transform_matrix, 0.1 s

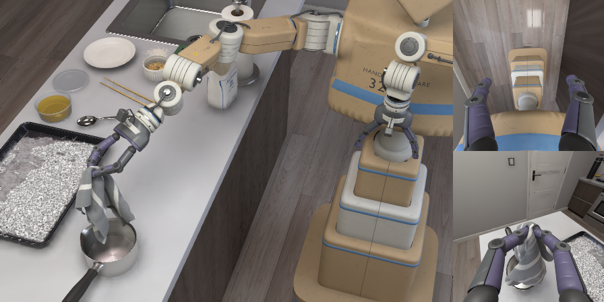R 691 -623 1207, 83 -44 -34, -47 -88 0, 0, tips 0 -5 146, 0 11 147. L 283 -18 1071, 0 0 -100, 0 -100 0, 126, tips 0 75 146, 0 -74 147. Camera 1513 -12 2239, -66 -24 -71, -32 95 -2
right matrix: 0.298 -0.470 0.831 0.691 -0.160 -0.883 -0.442 -0.623 0.941 -0.001 -0.338 1.207; gripper: 0.000; thumb: 0.000 -0.005 0.146; index: 0.000 0.011 0.147
left matrix: 1.000 -0.001 -0.002 0.283 -0.001 -1.000 0.001 -0.018 -0.002 -0.001 -1.000 1.071; gripper: 0.126; thumb: 0.000 0.075 0.146; index: 0.000 -0.074 0.147

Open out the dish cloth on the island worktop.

right matrix: 0.298 -0.470 0.831 0.691 -0.160 -0.883 -0.442 -0.622 0.941 -0.002 -0.338 1.228; thumb: 0.000 0.026 0.124; index: 0.000 -0.035 0.113
left matrix: 1.000 -0.001 -0.001 0.283 -0.001 -1.000 0.001 -0.018 -0.001 -0.001 -1.000 1.091
